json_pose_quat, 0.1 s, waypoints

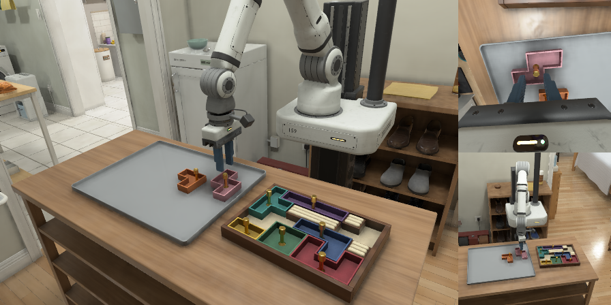R 502 -85 941, 0 0 -100, 100 -1 0, 32. Base. Camera 1131 409 1378, -71 -54 -45, -58 81 -6
{"arm": {"position": [0.502, -0.085, 0.941], "rotation": [0.001, -0.711, -0.703, -0.001], "gripper": 0.032}, "base": [0.000, 0.000, 0.000]}

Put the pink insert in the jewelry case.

{"arm": {"position": [0.502, -0.085, 0.930], "rotation": [0.000, -0.708, -0.706, 0.000]}}
